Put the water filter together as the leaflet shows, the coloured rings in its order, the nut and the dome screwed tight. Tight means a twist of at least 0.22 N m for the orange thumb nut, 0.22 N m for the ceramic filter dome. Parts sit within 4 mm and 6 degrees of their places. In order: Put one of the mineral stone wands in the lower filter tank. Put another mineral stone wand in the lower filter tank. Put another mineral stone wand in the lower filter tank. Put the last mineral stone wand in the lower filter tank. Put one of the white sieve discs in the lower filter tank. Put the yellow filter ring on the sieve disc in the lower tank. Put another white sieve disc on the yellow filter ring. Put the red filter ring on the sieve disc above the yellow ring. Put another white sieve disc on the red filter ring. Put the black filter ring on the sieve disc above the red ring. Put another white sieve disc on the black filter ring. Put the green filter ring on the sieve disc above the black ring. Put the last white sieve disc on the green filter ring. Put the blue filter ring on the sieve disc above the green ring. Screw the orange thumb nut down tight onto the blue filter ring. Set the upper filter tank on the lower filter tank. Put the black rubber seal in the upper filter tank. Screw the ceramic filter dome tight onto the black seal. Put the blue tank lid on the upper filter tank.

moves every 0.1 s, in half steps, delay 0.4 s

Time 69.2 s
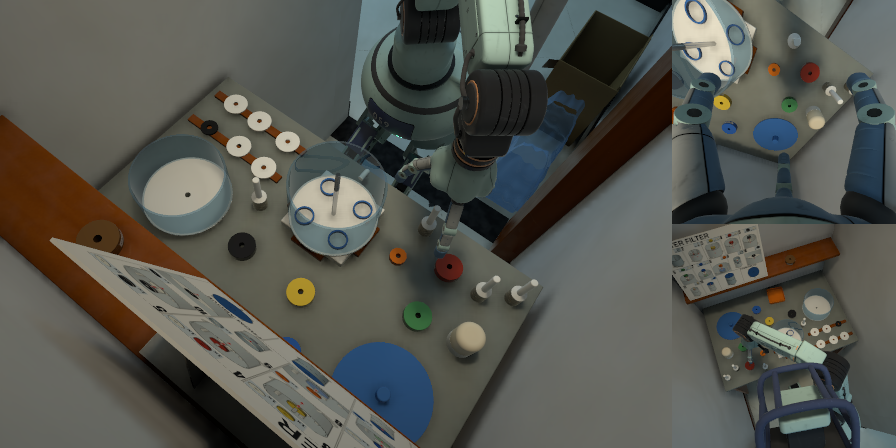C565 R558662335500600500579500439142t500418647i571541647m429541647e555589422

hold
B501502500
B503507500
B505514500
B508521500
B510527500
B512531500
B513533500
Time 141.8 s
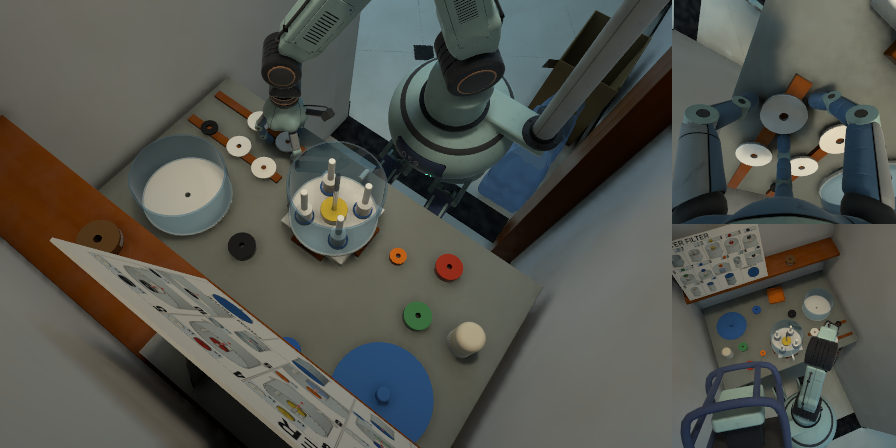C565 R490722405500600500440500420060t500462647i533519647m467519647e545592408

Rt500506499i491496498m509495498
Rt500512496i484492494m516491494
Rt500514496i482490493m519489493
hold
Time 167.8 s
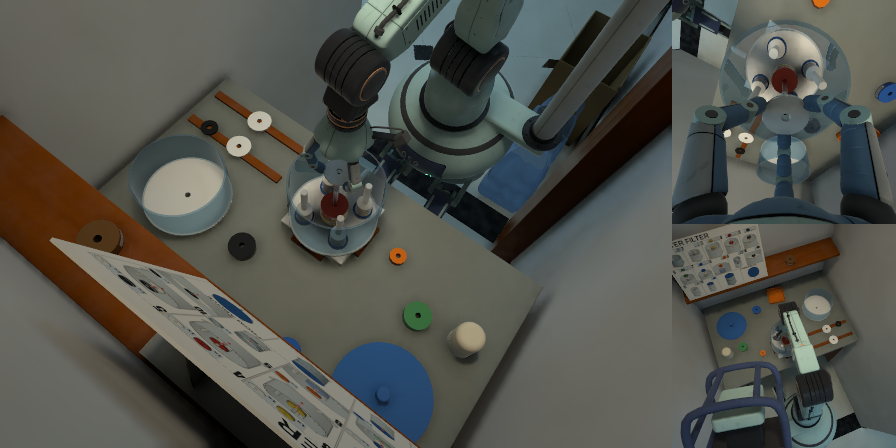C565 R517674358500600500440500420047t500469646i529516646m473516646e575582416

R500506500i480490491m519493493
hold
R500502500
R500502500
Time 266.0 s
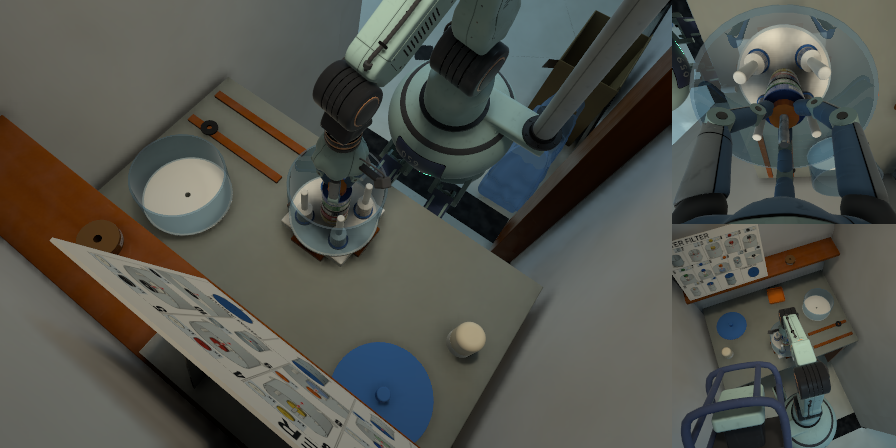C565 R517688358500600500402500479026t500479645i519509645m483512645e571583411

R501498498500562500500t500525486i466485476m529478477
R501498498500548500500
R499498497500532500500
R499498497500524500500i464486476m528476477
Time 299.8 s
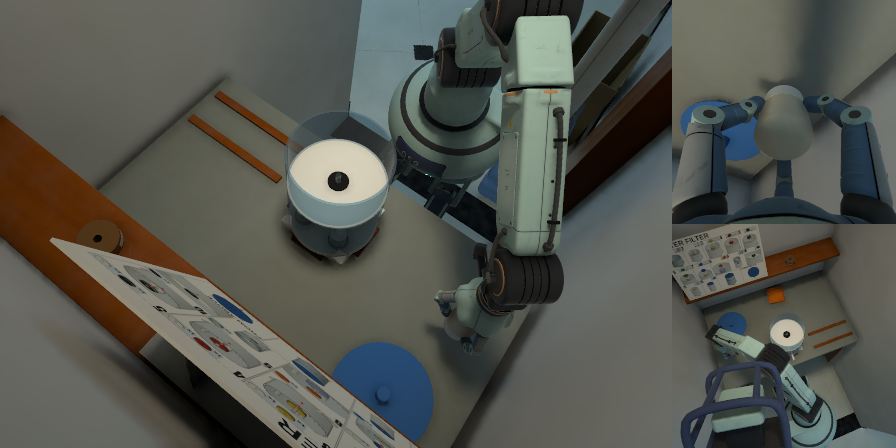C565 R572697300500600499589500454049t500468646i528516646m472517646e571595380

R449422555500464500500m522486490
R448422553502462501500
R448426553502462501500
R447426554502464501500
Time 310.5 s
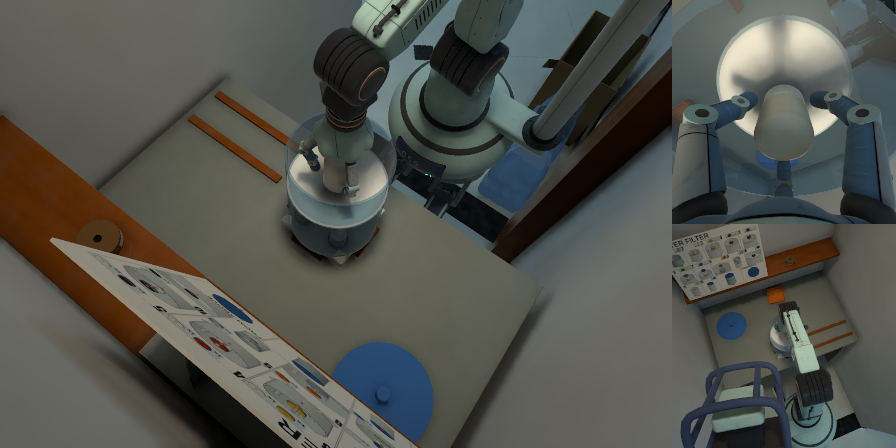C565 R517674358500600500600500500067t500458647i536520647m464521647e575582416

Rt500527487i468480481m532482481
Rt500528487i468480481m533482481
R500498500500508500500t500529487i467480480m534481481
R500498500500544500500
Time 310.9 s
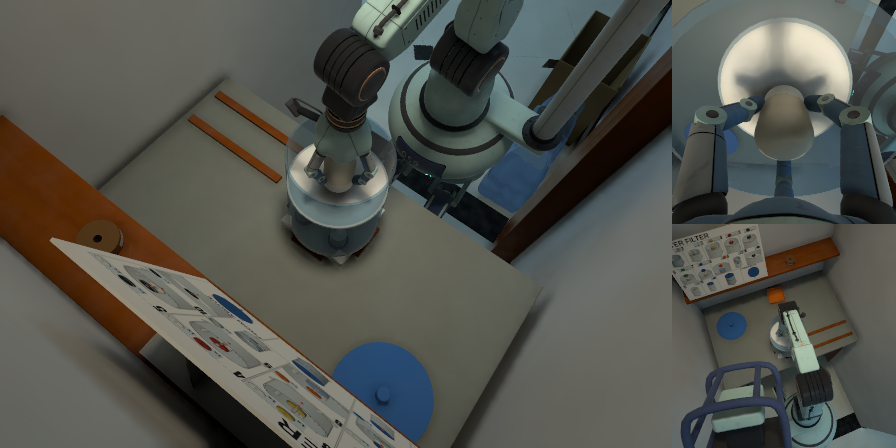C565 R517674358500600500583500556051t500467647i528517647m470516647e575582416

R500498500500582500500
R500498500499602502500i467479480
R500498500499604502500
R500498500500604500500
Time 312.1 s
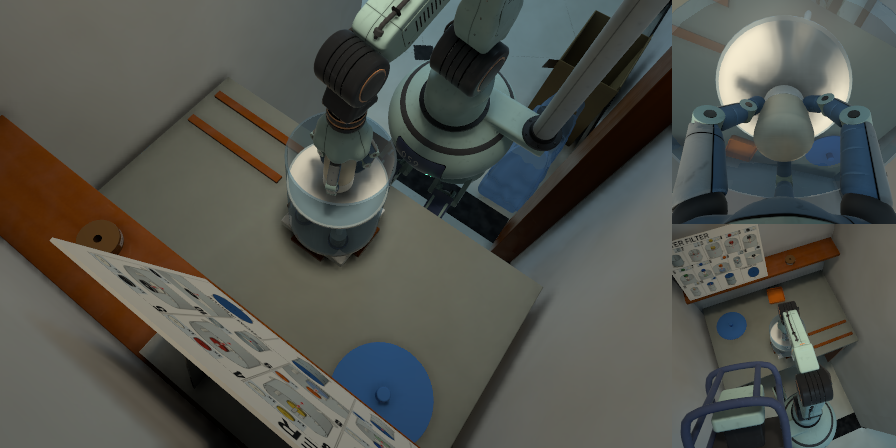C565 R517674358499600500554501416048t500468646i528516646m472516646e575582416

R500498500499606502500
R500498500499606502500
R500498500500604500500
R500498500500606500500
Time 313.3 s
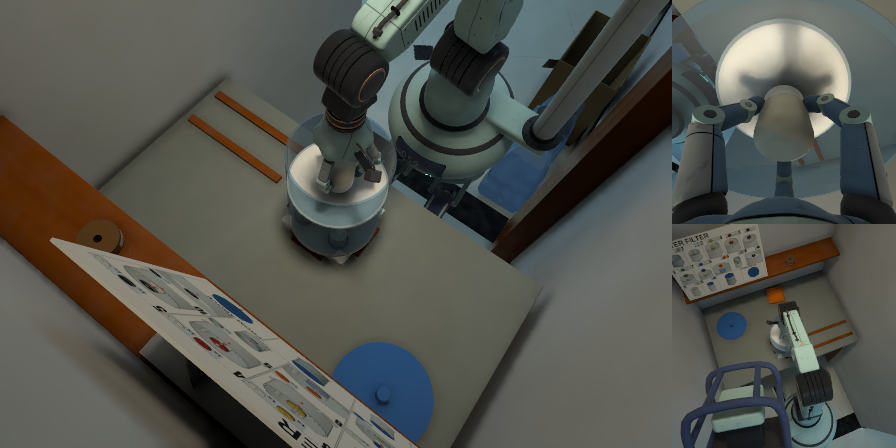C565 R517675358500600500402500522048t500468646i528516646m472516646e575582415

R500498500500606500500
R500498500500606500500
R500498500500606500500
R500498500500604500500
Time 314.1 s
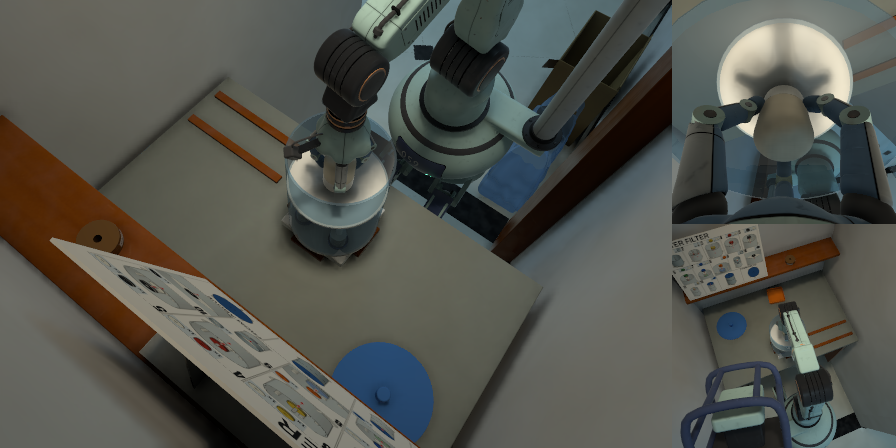C565 R517675358500600500522500598048t500468646i528516646m472516646e575582416

hold
hold
Ri468478480m531479481
R500496500
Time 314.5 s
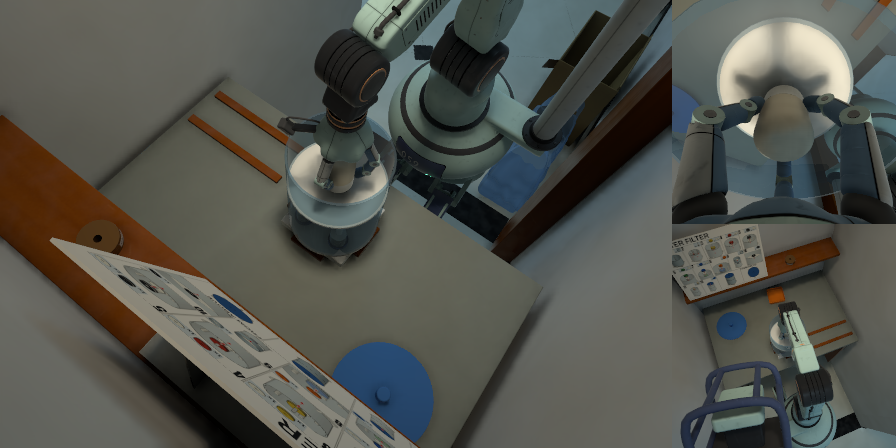C565 R517675358500600500556500583048t500468646i528516646m472516646e575582416

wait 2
R500496500500496500500t500515495i482488492m517488493
R500496500500492500500t500499500i499500500m501500500
R500496500500484500500t500498500i502501500m498501500
R500496500500470500500t500496500i504502500m497502500
R500498500500438500500t500493500i507503500m494504500
R500500500500408500500t500493500i507503500m494504500
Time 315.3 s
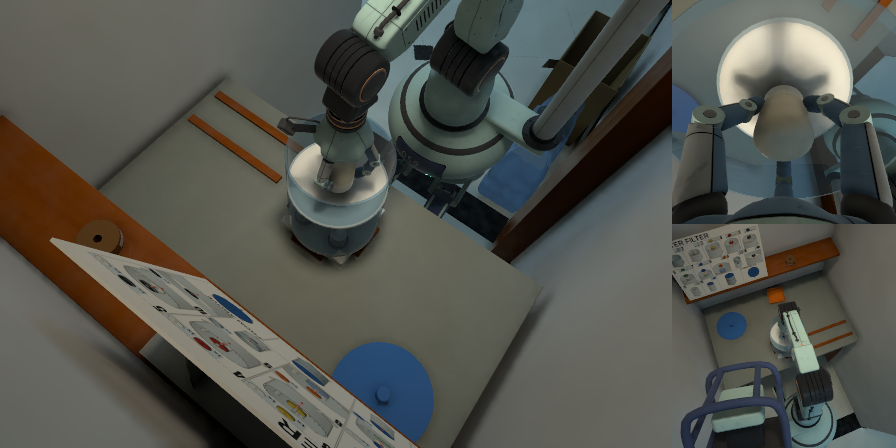C565 R517674358500600500553500584050t500467646i528516646m471516646e575582416

R500500500500392500500t500496500i504502500m496503500
R500500500500390500500
R500500500500392500500
R500500500500390500500
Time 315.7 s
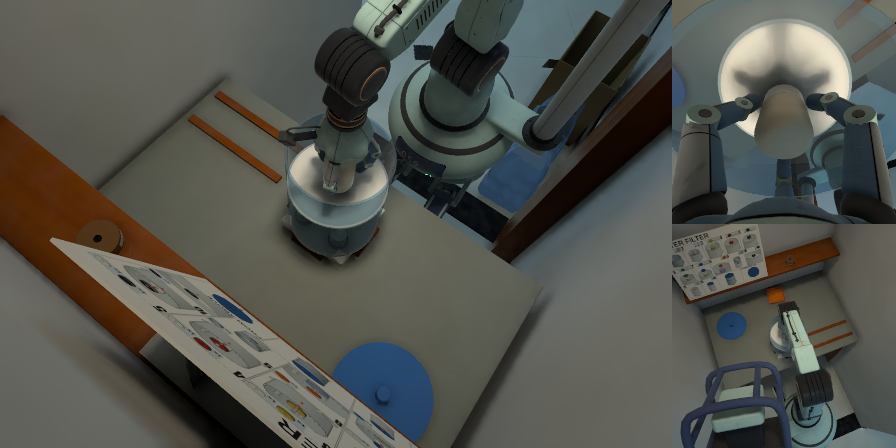C565 R517674358500600500512500599063t500460646i535519647m466520646e575582416

R500500500500392500500
R500500500500390500500
R500500500502390501500
R500500500502388501500
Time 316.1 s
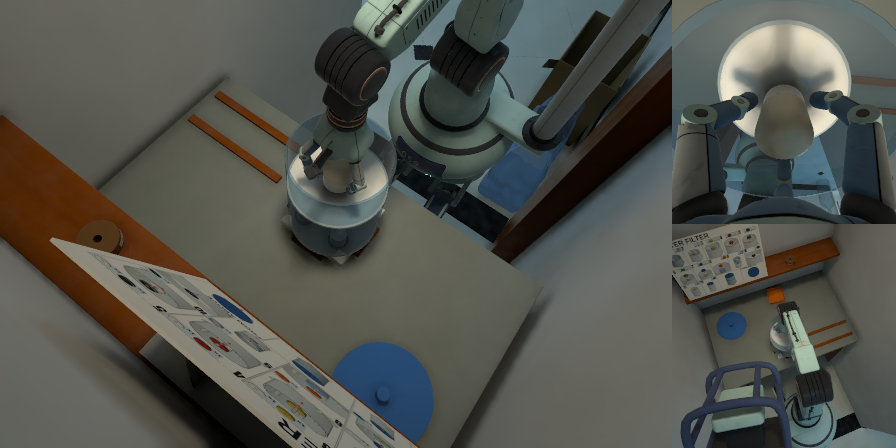C565 R517674358500600500436500577066t500459646i536520646m465521646e575582416

R500500500501392498500
R500500500501392498500
R500500500500390500500
R500500500500392500500
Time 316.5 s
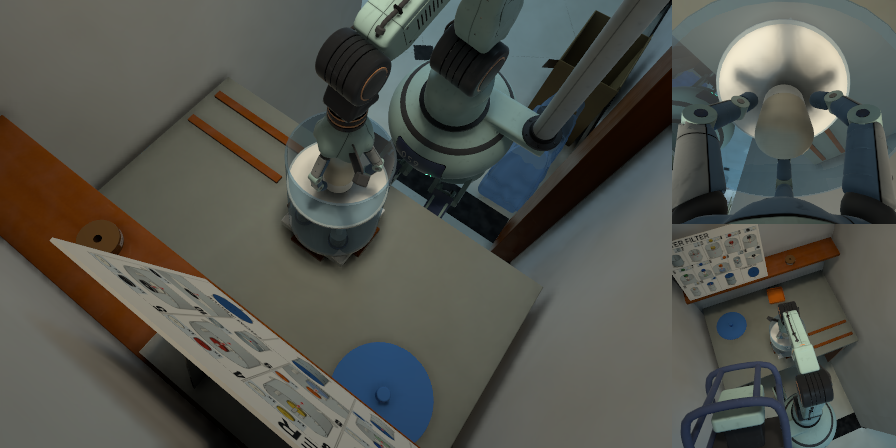C565 R517674358499600500400499504067t500459646i536520646m465521646e575582416

R500500500500390500500
R500500500500390500500
R500500500500390500500
R500500500502388501500
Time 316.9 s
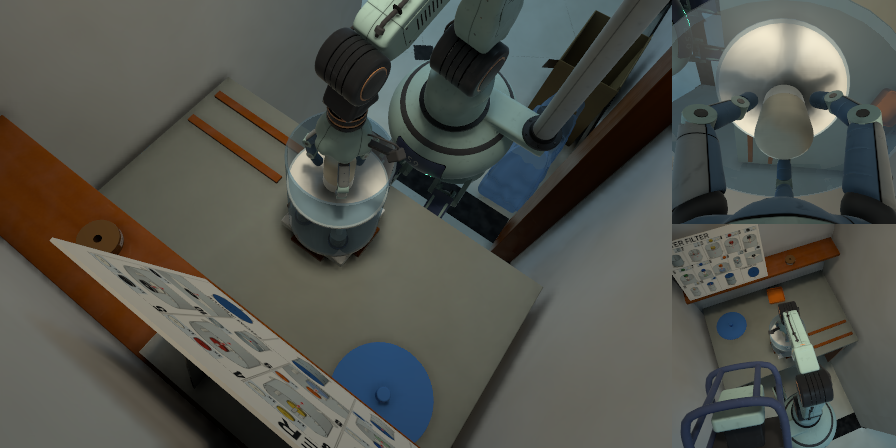C565 R517674358500600500428500430067t500459646i536520646m464521646e575582416

R500500500502390501500
R500500500500392500500
R500500500500390500500
R500500500500390500500
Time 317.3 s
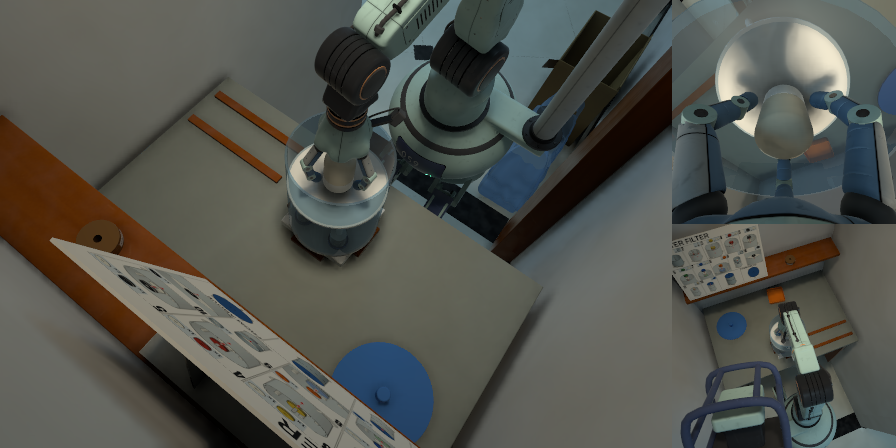C565 R517674358499600500503500400067t500459646i536520646m464521646e575582416

R500500500500388500500
R500500500502390501500
R500500500502390501500
R500500500500390500500t500505500i495497500m505497500
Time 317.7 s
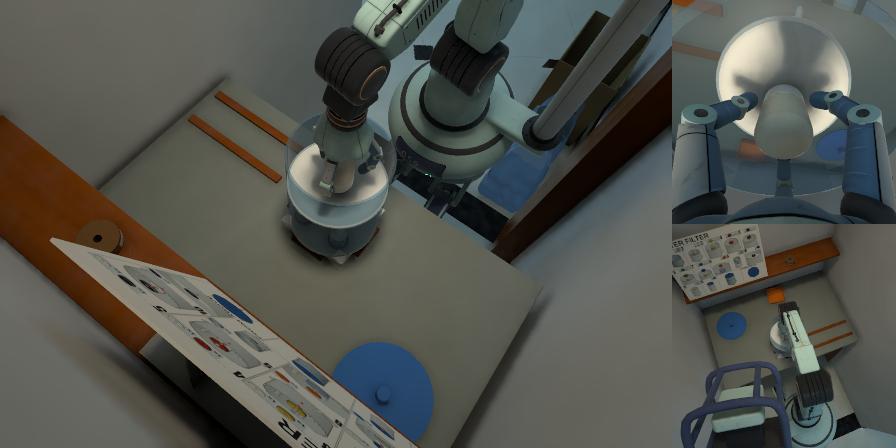C565 R517674358500600500575500434067t500459646i536520646m465521646e575582416

R500500500500390500500t500511500i490494500m510494500
R500498500500398500500t500512500i490494500m510494500
R500498500500436500500t500503499i495498499m504497499
R500500500t500512496i484491494m515491494
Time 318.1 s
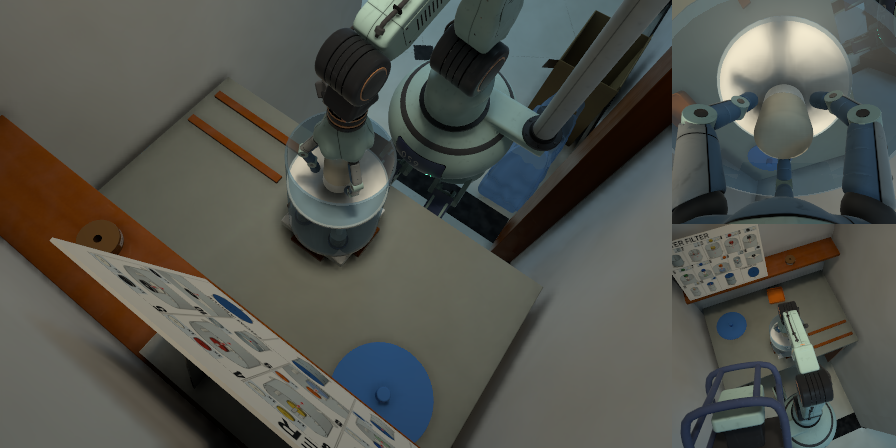C565 R517674358500600500599500510065t500459646i535520646m465520646e575582416

R500500500500496500500t500522490i472483485m528484485
Rt500529488i466479480m535481480
Rt500528488
R500498500500508500500t500527488m533481481
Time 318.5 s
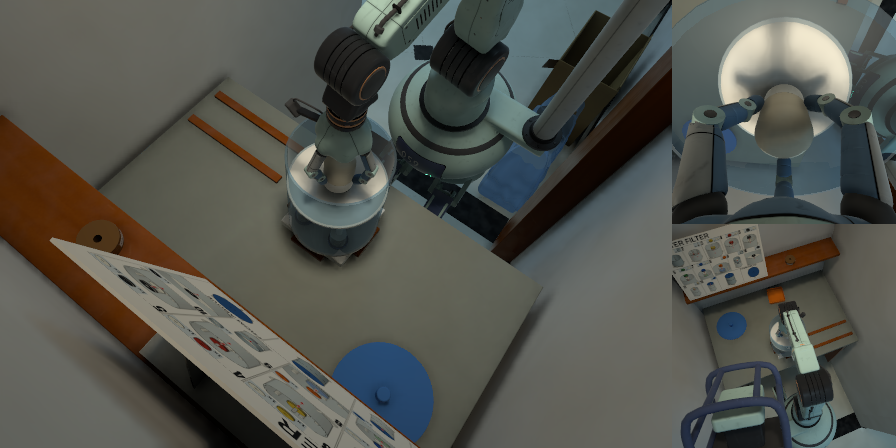C565 R517674358500600500583500556051t500466646i529517647m471516646e575582416

R500498500500544500500
R500498500500584500500
R500498500500602500500
R502498501500606500500
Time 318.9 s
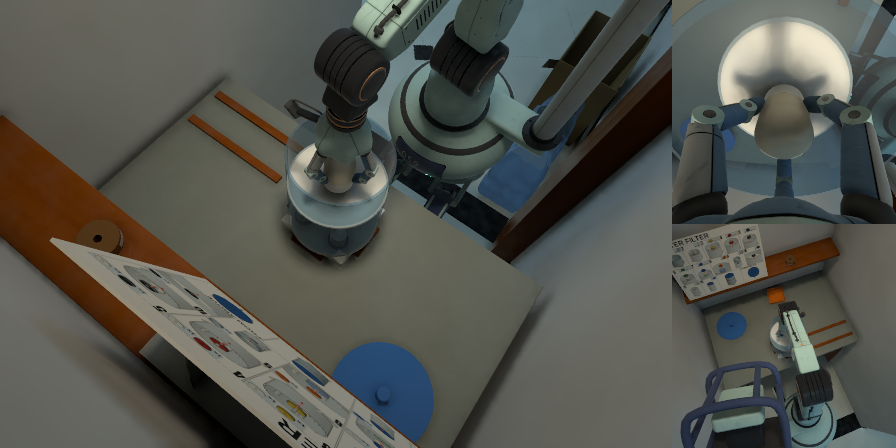C565 R517674358500600500584500554048t500468646i528516646m473517646e575582416

R502498501500604500500
R500498500500606500500
R500498500500604500500
R502498501500606500500
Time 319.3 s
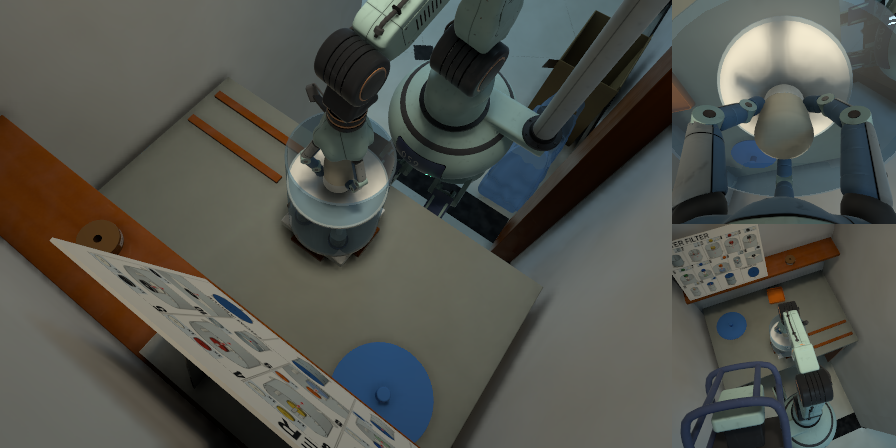C565 R517674358500600500599500489048t500468646i528516646m473516646e575582416

R502498501500606500500
R502498501500606500500
R502498501500606500500
R500500500500606500500
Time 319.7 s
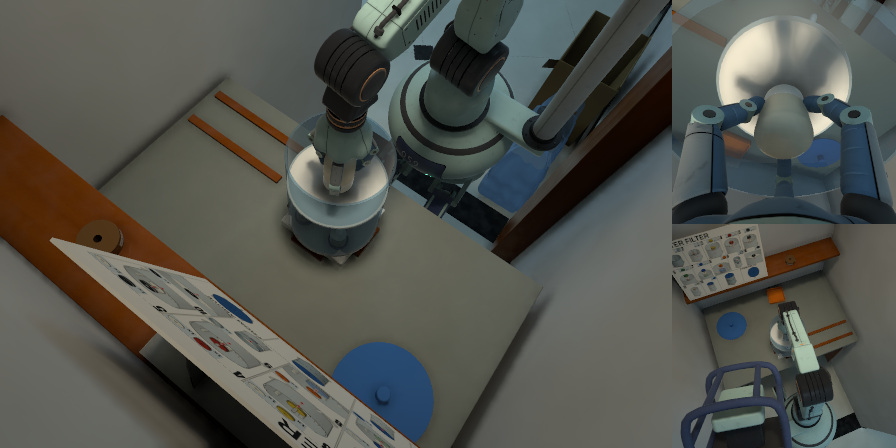C565 R517674358500600500562500422048t500468646i528516646m473516646e575582416

R500500500500606500500
R502498501499604502500
R502498501499604502500
R501498498500604500500
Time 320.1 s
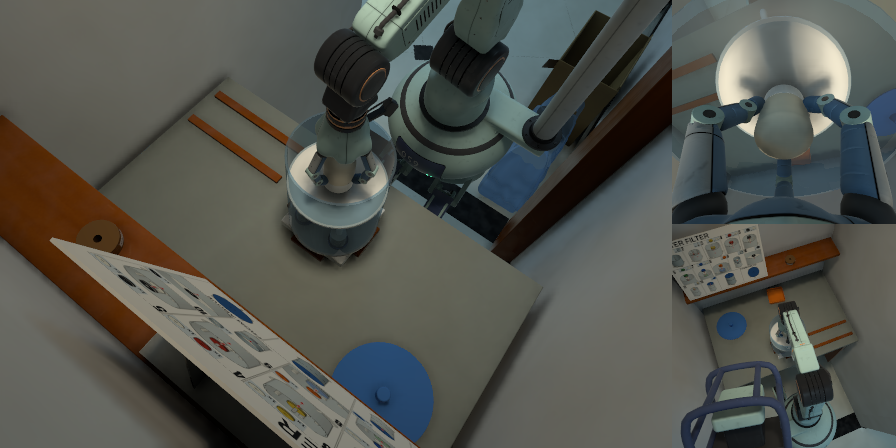C565 R517674358500600500487500401048t500468646i528516646m473516646e575582415

R501498498498608499500
R500498500500608500500
R500498500500604500500
R500498500500604500500
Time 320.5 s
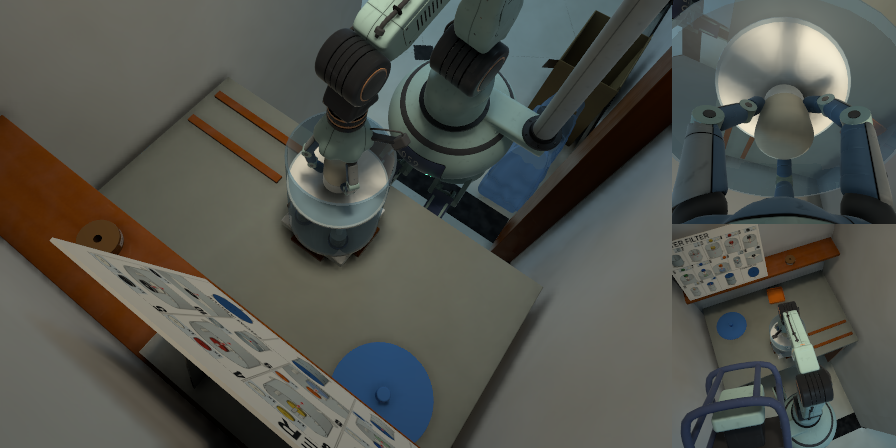C565 R517674358500600500422500438048t500468645i528516646m473516646e575582416

R500498500499606502500i468479480
R501498498500606500500
R501500498500604500500
R500500500500606500500
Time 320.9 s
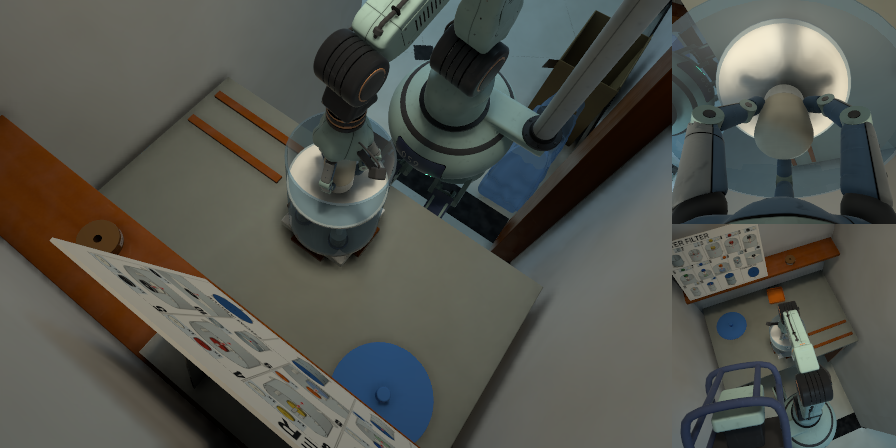C565 R517674358500600500401500512048t500468645i528516646m473517646e575582415

R500498500500606500500
R500498500500604500500
R500498500500604500500
R500498500500604500500
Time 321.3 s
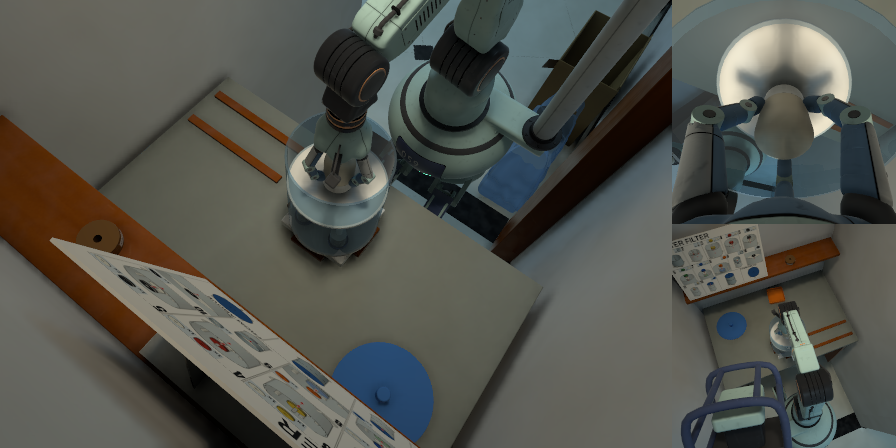C565 R517674358500600500439500579048t500468645i528516646m473517646e575582416

R500498500500606500500
R500498500500600500500
R500498500500564500500
hold
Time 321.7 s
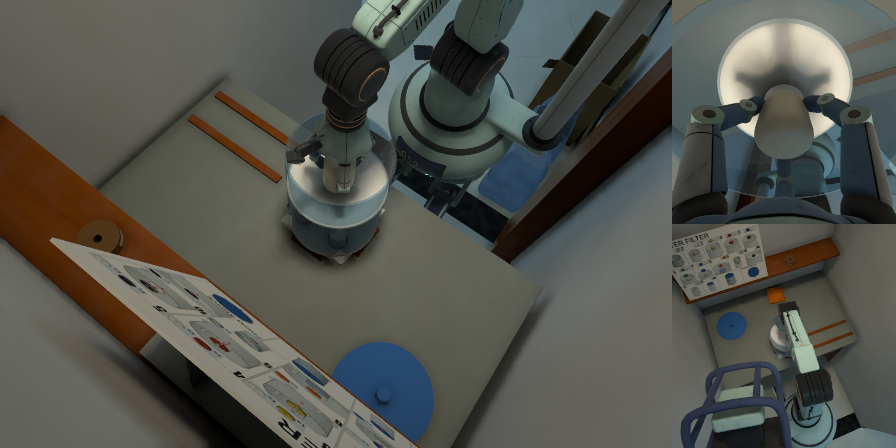C565 R517674358500600500512500599048t500468646i528516646m473517646e575582416

hold
hold
R500498500500496500500t500514496i482488493m517489493
R500498500500492500500t500501500i499500500m501500500
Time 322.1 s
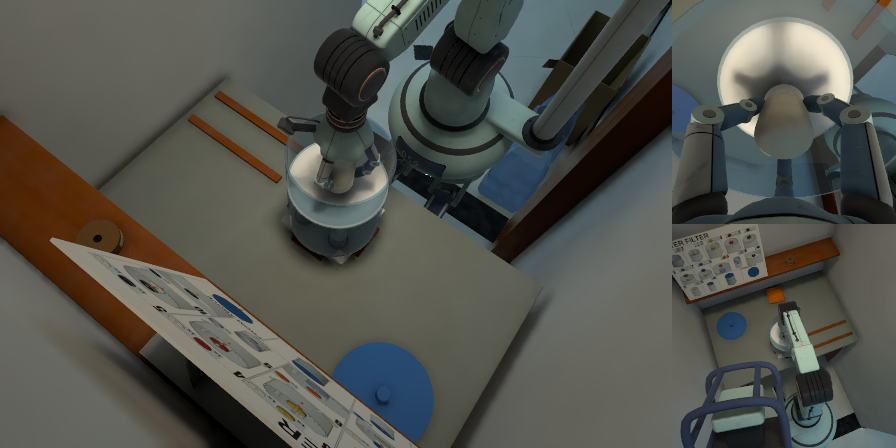C565 R517674358500600500557500582048t500468646i528516646m473517646e575582416

R500498500500484500500t500498500i502501500m498501500
R500500500500470500500t500496500i503502500m497502500
R500500500500438500500t500493500i506503500m494504500
R500500500500408500500t500493500i507503500m493504500
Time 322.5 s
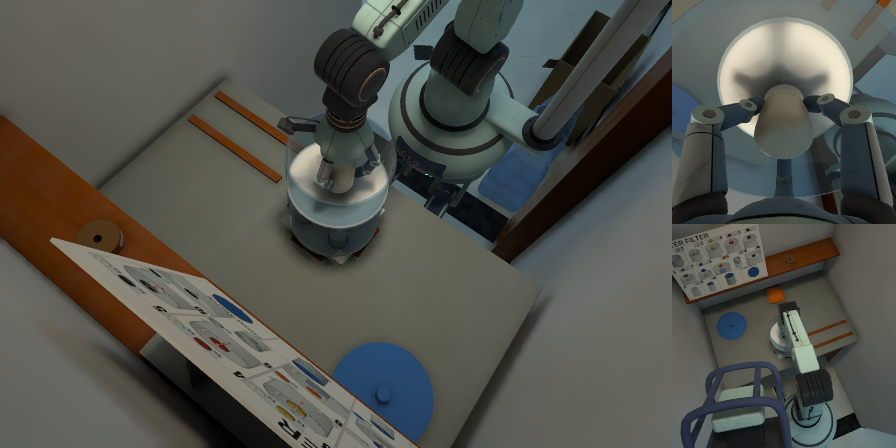C565 R517674358500600500554500584050t500467646i529517646m472517646e575582416

R500500500500394500500t500496500i505502500m495502500
R500500500500390500500i502501500
R500500500500390500500
R500500500500390500500
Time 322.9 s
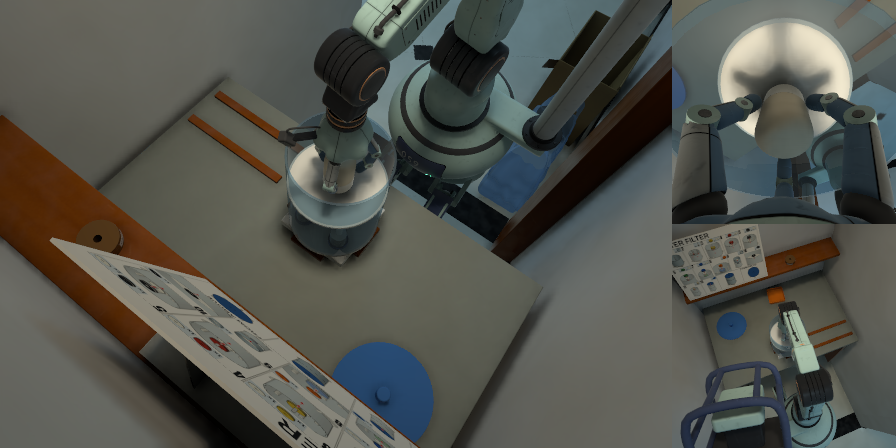C565 R517674358500600500513500599063t500460646i534520646m467520646e575582416

R500500500500388500500
R500500500500388500500
R500500500500390500500
R500500500500390500500
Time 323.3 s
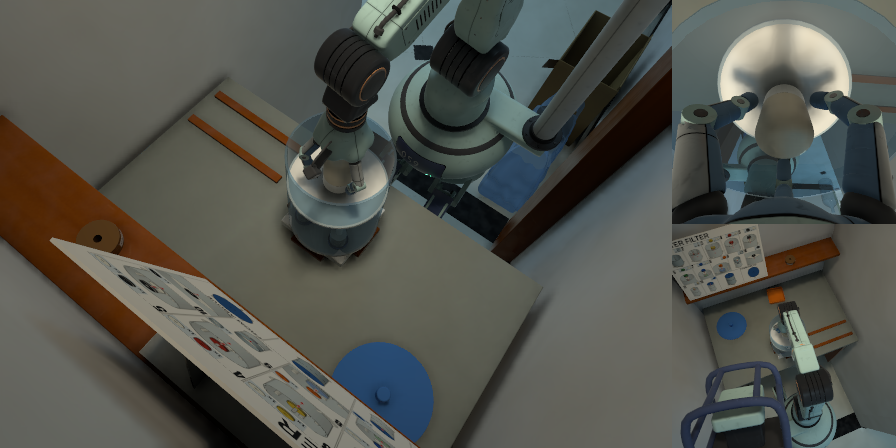C565 R517674358500600500437500577066t500459646i536521646m464520646e575582416

R500500500500390500500
R500500500500390500500
R500502500500392500500
R500502500500390500500
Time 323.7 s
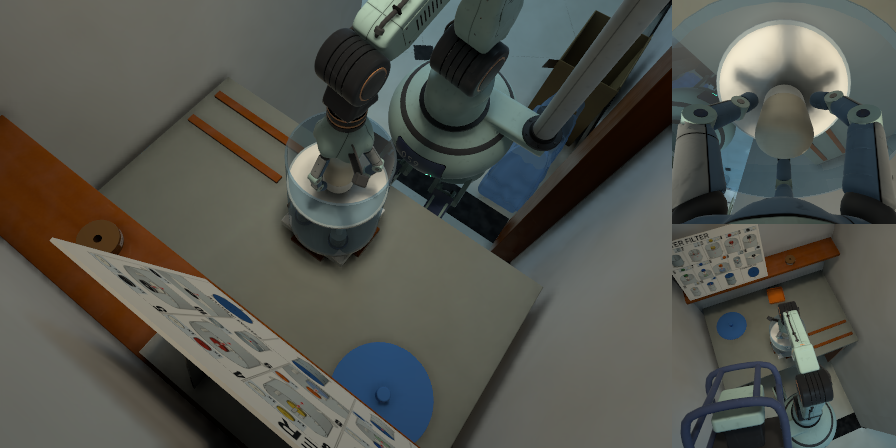C565 R517674358500600500400500505066t500459646i536521646m464520646e575582416

R500500500500390500500
R500500500500390500500
R500500500500390500500
R500500500502390501500
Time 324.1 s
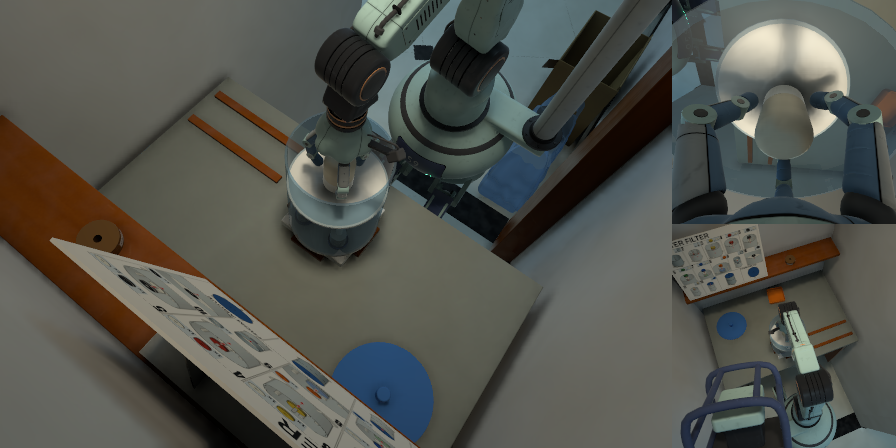C565 R517674358500600500428500431066t500459646i536521646m464520646e575582416

R500500500502390501500
R500500500500390500500
R500500500500390500500
R500500500500390500500
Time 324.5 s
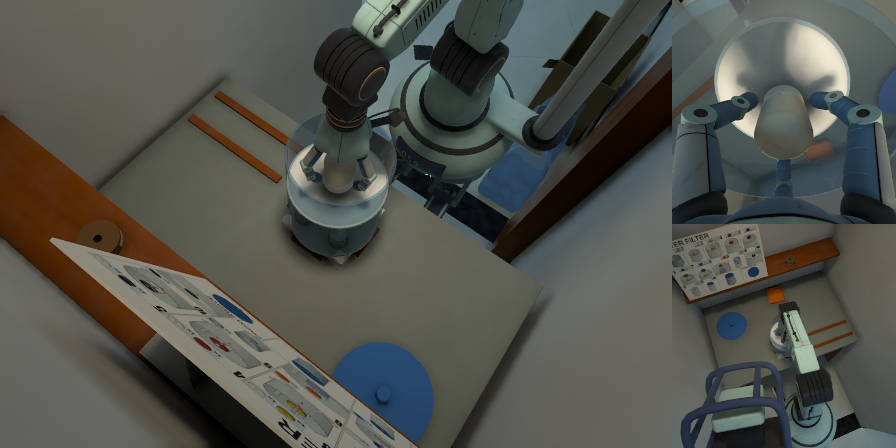C565 R517674358500600500502500400066t500459646i536521646m464520646e575582416

R500500500500390500500
R500500500500390500500
R500500500500390500500
R500500500500390500500t500505500i495497500m505498500
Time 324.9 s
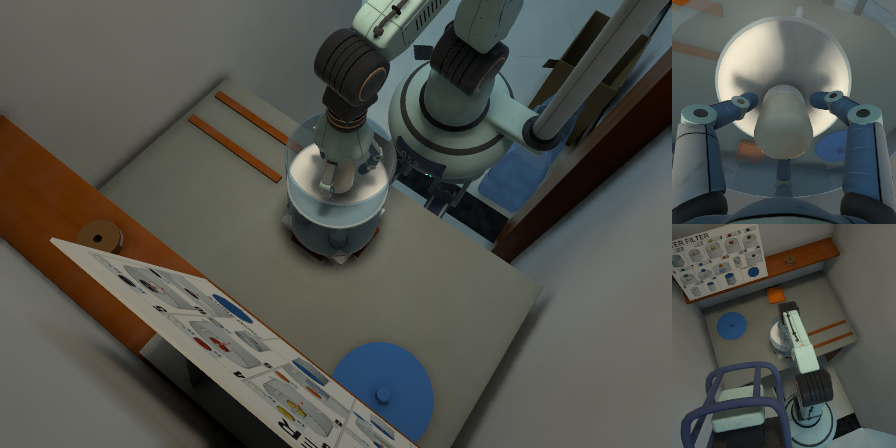C565 R517674358500600500575500433066t500459646i536521646m464520646e575582416

R500500500500388500500t500511500i490494500m510495500
R500500500500398500500t500511500i490494500m510494500
R500500500499438502500t500502500i496498500m504498500
R500500500499478502500t500510496i486492494m513492495
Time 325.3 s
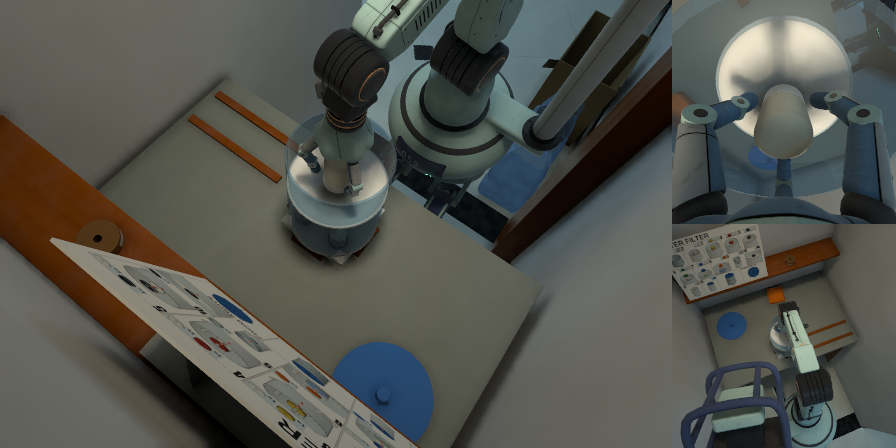C565 R517674358500600500600500510065t500460646i535520646m465520646e575582415

R500502500500496500500t500521491i473484486m526485487
Rt500528488i467480480m533481481
Ri468480481
Rt500526489
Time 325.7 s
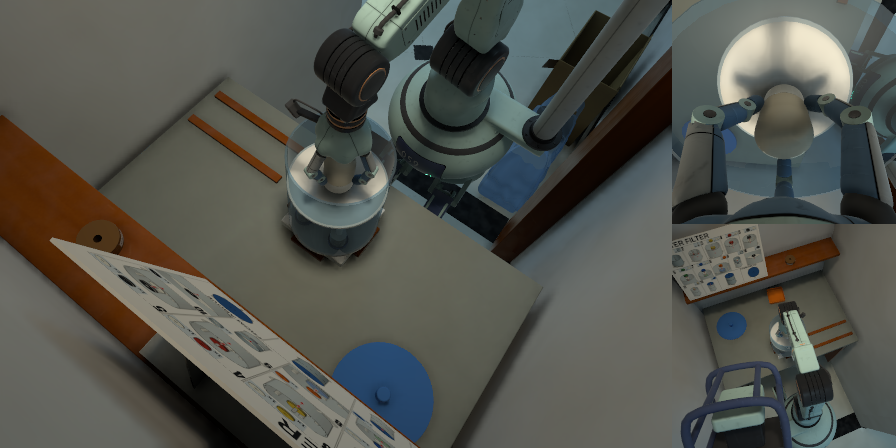C565 R517674358500600500583500556051t500466646i529517647m471517646e575582416

hold
R501500498
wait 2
R501500498500544500500
R501500498500588500500
R500500500500604500500
R500502500500606500500
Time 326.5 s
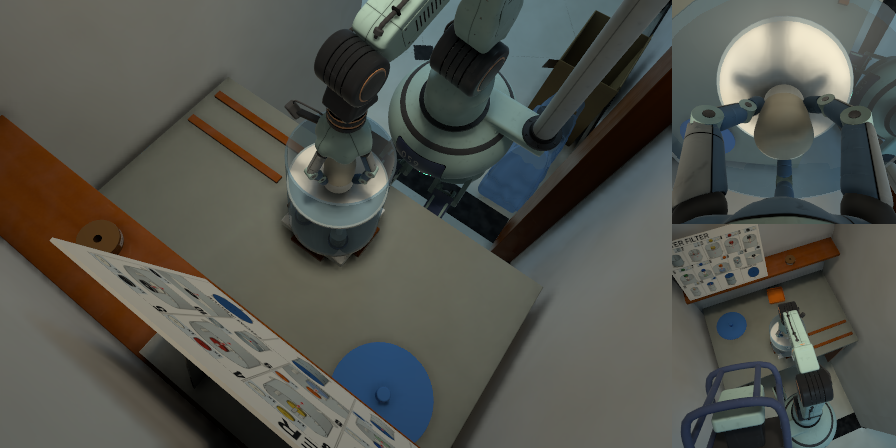C565 R517675358500600500583500556048t500468645i528516646m473516645e575582416

R500500500500604500500
R500500500500604500500
R500500500500606500500
R500500500500606500500
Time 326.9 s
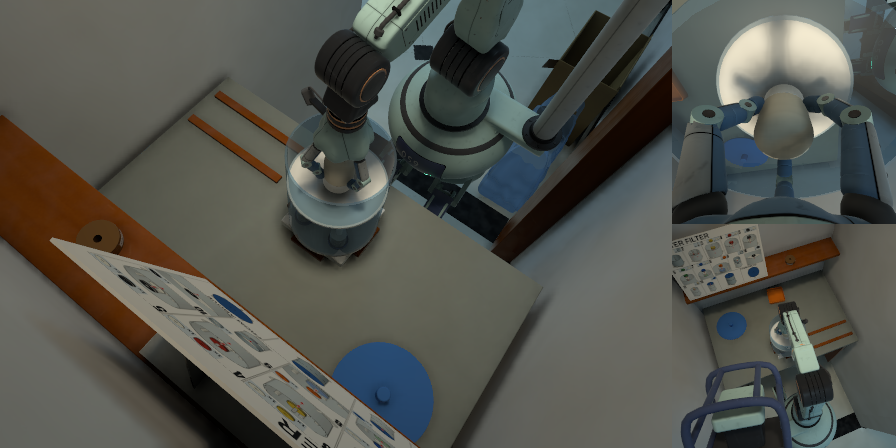C565 R517675358500600500600500498048t500468645i528516646m473517645e575582416

R500500500498604499500
R500500500498606499500
R500500500500606500500
R500500500500606500500i469480482m530480482
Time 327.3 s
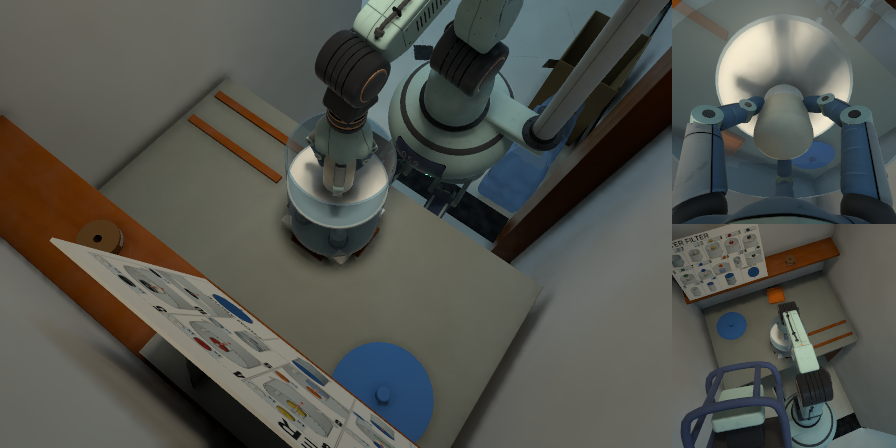C565 R517675357500600500569500428048t500468645i528516646m473517645e575582416

R501500498500604500500
R501500498498606499500
R500500500498606499500
R502500501500606500500
